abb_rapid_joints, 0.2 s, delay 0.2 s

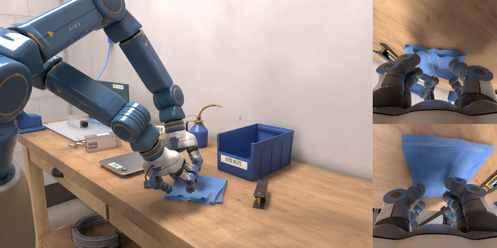R joints 8 50 -42 96 -9 37 74, 350 -500 52, -30 -22 -93, -14 -95 27, 30, tips 0 -27 116, 15 25 118, -15 26 118. L joints -55 96 32 57 93 -38 -165, 263 -489 50, 30 -46 -83, 33 87 -36, 46, tips 0 35 115, 15 -33 117, -15 -34 117. Torso joints 282. Camera -481 -541 385, 97 4 -23, 4 -100 0
T_ROB_R: MoveAbsJ [8.1,50.0,-42.1,96.3,-9.4,37.4,73.9], vmax, fine, tool0;
T_ROB_R: g_MoveTo 30.1;
T_ROB_R: Set_thumb [0.0,-27.4,116.0];
T_ROB_R: Set_index [14.8,25.1,117.7];
T_ROB_R: Set_middle [-15.5,25.7,117.6];
T_ROB_L: MoveAbsJ [-55.1,96.3,31.9,57.5,92.9,-38.0,-164.5], vmax, fine, tool0;
T_ROB_L: g_MoveTo 46.4;
T_ROB_L: Set_thumb [0.0,35.5,115.5];
T_ROB_L: Set_index [15.2,-33.1,117.0];
T_ROB_L: Set_middle [-14.8,-33.9,117.2];
Set_torso [282.4];

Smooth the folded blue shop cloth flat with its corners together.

T_ROB_R: MoveAbsJ [3.5,55.6,-45.7,96.0,-12.2,44.0,77.4], vmax, fine, tool0;
T_ROB_R: g_MoveTo 29.9;
T_ROB_R: Set_thumb [0.0,-27.0,115.9];
T_ROB_R: Set_index [15.0,24.4,117.6];
T_ROB_R: Set_middle [-15.4,25.8,117.6];
T_ROB_L: MoveAbsJ [-55.4,96.9,31.6,57.1,92.6,-37.8,-164.1], vmax, fine, tool0;
T_ROB_L: g_MoveTo 46.6;
T_ROB_L: Set_thumb [0.0,36.1,116.2];
T_ROB_L: Set_index [15.2,-33.2,117.0];
T_ROB_L: Set_middle [-14.8,-33.4,118.0];
